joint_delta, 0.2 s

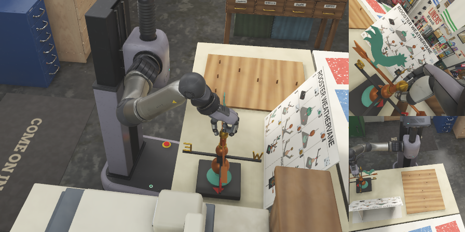R joints 140 79 83 71 -83 -98 -14, 426 -468 1024, -1 1 -100, 99 17 0, 18, tips 12 17 104, 13 57 106, 5 38 60, -8 35 52. Torso joints 572. Base. Camera 486 -1252 1799, -19 71 -67, 97 25 -1

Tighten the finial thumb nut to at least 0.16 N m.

R500500500500500500500495t485505500i513495500m500500500r500500499 B500500500
